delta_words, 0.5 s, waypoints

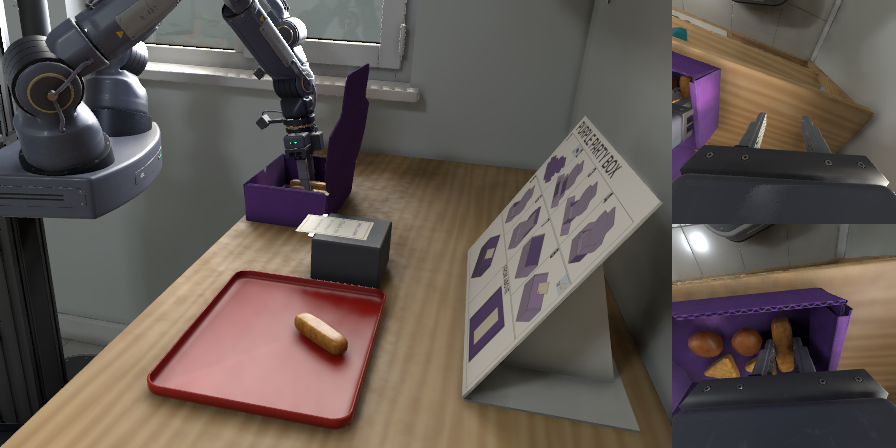R -43 413 1240, 17 99 -4, 24 0 97, 26. L -66 328 1433, 17 99 0, -3 1 100, 50. Base. Camera 437, 2 38 93, 100 -5 0

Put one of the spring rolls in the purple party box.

R left 1 down 1 near 1 close 2 L right 0 B500500500
